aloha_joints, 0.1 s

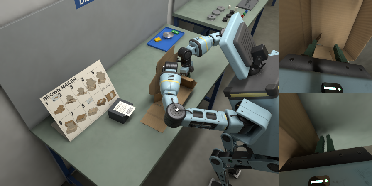R joints 137 15 -105 82 119 -88 60, 505 -50 41, -27 0 -96, 5 -100 -1, 9. L joints 130 39 -85 99 95 -97 -31, 536 189 88, 3 1 -100, -100 3 -3, 57. Torso joints 303. Base. Camera 82 1071 1102, 42 -55 -72, -81 -59 -2
[2.271, 0.679, -1.487, 1.728, 1.654, -1.701, -0.545, 0.52, 2.391, 0.261, -1.838, 1.429, 2.073, -1.531, 1.043, 0.09, 0.303, 0.000, 0.000, 0.000]

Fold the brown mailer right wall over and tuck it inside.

[2.258, 0.674, -1.493, 1.716, 1.662, -1.697, -0.557, 0.51, 2.379, 0.271, -1.848, 1.436, 2.058, -1.529, 1.033, 0.09, 0.303, 0.000, 0.000, -0.001]
